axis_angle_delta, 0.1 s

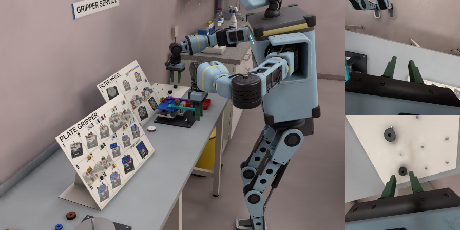R 516 -450 60, 0 0 -100, 94 -33 0, 35. L 352 272 173, 0 0 -100, 25 97 0, 33. Base. Camera 336 1596 828, 9 -89 -44, -100 -9 -1

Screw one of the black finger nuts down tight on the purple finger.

right position: 0.2 0.1 -1.6
left position: 0.0 0.0 0.0
base: 0.0 0.0 0.0
